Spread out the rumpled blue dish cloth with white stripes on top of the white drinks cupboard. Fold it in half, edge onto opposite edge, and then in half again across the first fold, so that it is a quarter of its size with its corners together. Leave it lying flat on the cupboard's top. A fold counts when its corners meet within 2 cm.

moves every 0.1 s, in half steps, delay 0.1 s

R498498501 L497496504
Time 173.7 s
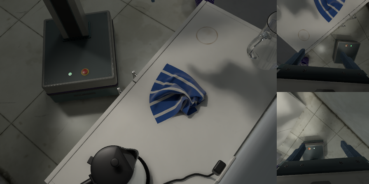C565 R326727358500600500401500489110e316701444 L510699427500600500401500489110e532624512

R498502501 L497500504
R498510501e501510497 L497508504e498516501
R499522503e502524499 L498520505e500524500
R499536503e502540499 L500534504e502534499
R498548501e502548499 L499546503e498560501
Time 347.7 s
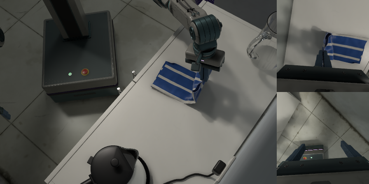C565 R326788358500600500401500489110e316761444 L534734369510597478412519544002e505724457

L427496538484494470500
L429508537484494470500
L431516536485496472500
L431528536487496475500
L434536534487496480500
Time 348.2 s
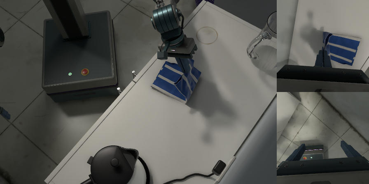C565 R326788358500600500401500489110e316761443 L519734377532589467417543536002e503735470

L443544530489496483500
L454546524493498486500
L463546519495498491500
L472540515496498493500
L481526512
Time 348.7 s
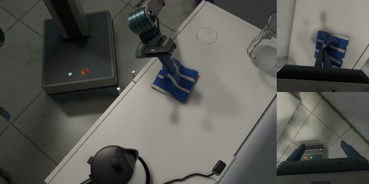C565 R326788358500600500401500489110e316761443 L507744383544582462423556531002e492748479

hold
hold
L498498501
hold
hold
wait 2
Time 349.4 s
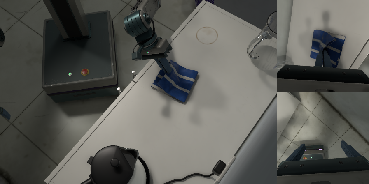C565 R326788358500600500401500489110e316761443 L506747383545581462423557530002e491750481

L511476494504502503500
L523458488505502506500
L535438481507502510500
L543436478506502512500
L546438476508504516500
L549448477509504518500
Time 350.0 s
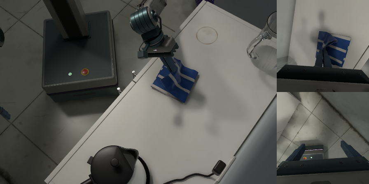C565 R326788358500600500401500489110e316761443 L511739380540584464421552533002e496743475

L547462478509504518500
L538476482506502515500
L505494497499500503500
L470510516494498489500
L443526530490496480500
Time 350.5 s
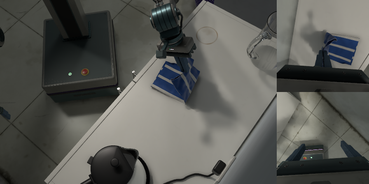C565 R326788358500600500401500489110e316761443 L520732376530590468417541537002e503734468

L437536535489496479500
L444546531491496482500
L453550527493498486500
L464550521494498489500
L473542517
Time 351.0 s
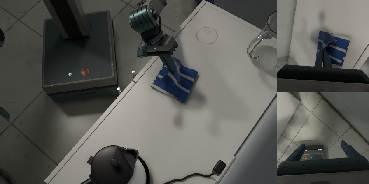C565 R325788358500600500401500489110e316761443 L508741382543582463422555532002e493747478

L482528509
L489512506499500498500
hold
hold
hold
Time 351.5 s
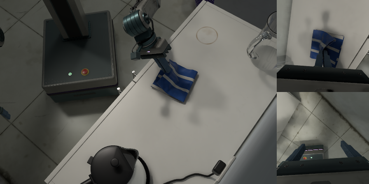C565 R326788358500600500401500489110e316761443 L505747384545581462424557531002e490750481

L494506505
L489518508
L483526511
L483528511
L485526510501500502500
L488524506502500504500
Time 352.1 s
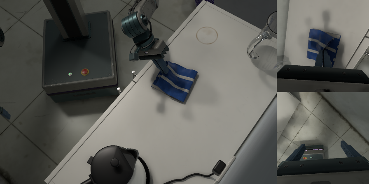C565 R326788358500600500401500489110e316761443 L503751385545581462424557531002e488753483

L489522506502500504500
L491520505502500504500
L493514504
hold
hold
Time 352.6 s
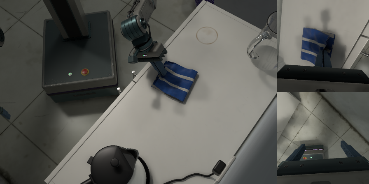C565 R326788358500600500401500489110e316761443 L501756386543582463422554531002e485754485

hold
L499496503500500500520
hold
L499494503
hold
hold
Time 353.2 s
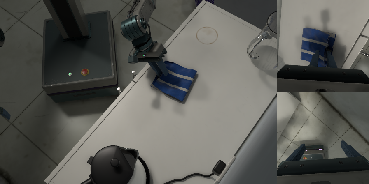C565 R326788358500600500401500489110e316761443 L501756386543583463422554532022e486754485

L500496500
L498494501
L496492502
L495492503
L489486506
L487478509499500503500
L484470513504502512500
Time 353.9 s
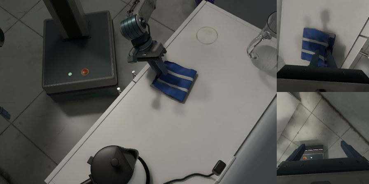C565 R326788358500600500401500489110e316761443 L500755386543583463422554532022e485754485

L489466517508504525500
L494466519515508537500
L499468523518510547500
L500474518515508537500
hold
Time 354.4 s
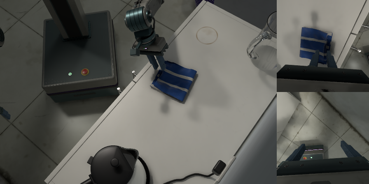C565 R326788358500600500401500489110e316761443 L498749389525591468415537538022e497746483

hold
L496496502501500502500
hold
hold
L499510494506502508500
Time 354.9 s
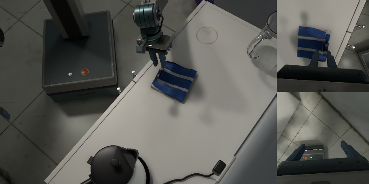C565 R325788358500600500401500489110e316761443 L498747390516594471413527540022e502741484

L498522488513504516500
L497530481518504522500
L494528480518504522500
L495518487
hold
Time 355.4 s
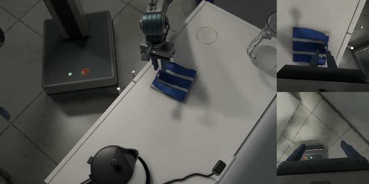C565 R326788358500600500401500489110e316761443 L498752388505598479411514544022e499742478

L496498502501502502500
hold
L499496503
hold
L500502500
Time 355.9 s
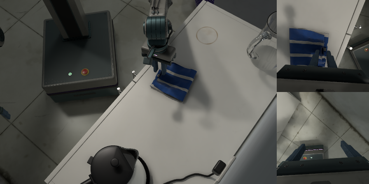C565 R326788358500600500401500489110e316761444 L498753387502598482411510545022e499742477

L500510500
L500520500501500502500
L499524498
L499522498
hold
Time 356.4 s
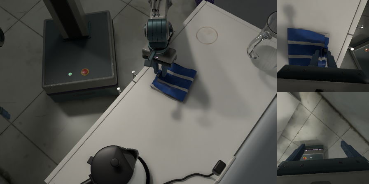C565 R326788358500600500401500489110e316761443 L498757386501598482411509546022e497743477

hold
hold
hold
L499496503500500500490
L499496503500500500490
L499496503500500500490
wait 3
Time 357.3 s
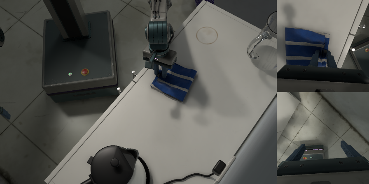C565 R326788358500600500401500489110e316761443 L498758386501598482411509546022e497743478

hold
L498496501500500500492
L498496501500500500494
L498498501500500500494
hold
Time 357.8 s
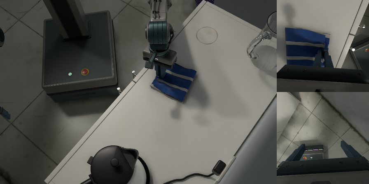C565 R326788358500600500401500489110e316761443 L499758386501598482411509546003e497743478

L498498501500500500495
hold
hold
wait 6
L501490502495498496500
L504478500490496485500
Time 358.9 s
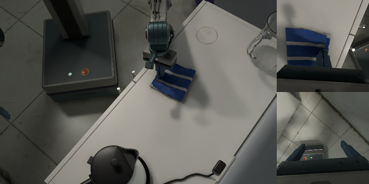C565 R326788358500600500401500489110e316761443 L498758386501598482411509546002e497743477

L511466499487494475500
L516456496483494468500
L518454495483494468500
L518456495484496470500
L512466498489496479500
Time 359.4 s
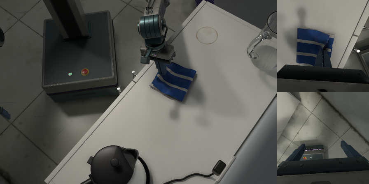C565 R326788358500600500401500489110e316761443 L501752386517595474413527541002e497744478

L507478501494498488500
hold
hold
hold
L510478497496498493500
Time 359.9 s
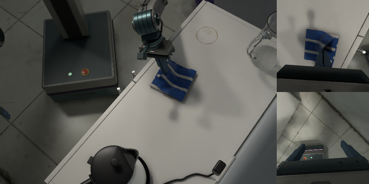C565 R326788358500600500401500489110e316761443 L503748385526592470415537538002e497745479

L523458492494498488500
L539440489494498485500
L547434487495498487500
L553438486
L554444483499500498500
